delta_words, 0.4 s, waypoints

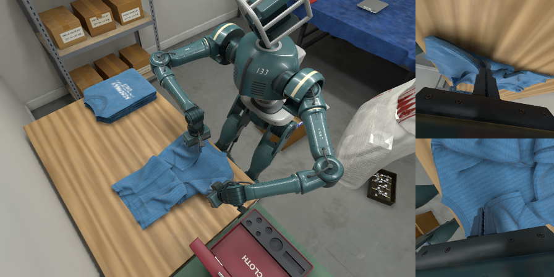R -39 973 671, 6 99 -10, -86 0 -51, 2. L 17 971 463, -38 82 43, -75 0 -66, 2. Base. Camera 1871, 0 80 60, 100 0 0

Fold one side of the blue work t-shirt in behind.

R left 10 down 10 near 40 tipnear 3 cw 7 tipright 1 close 2 L up 1 near 1 close 2 B500500500
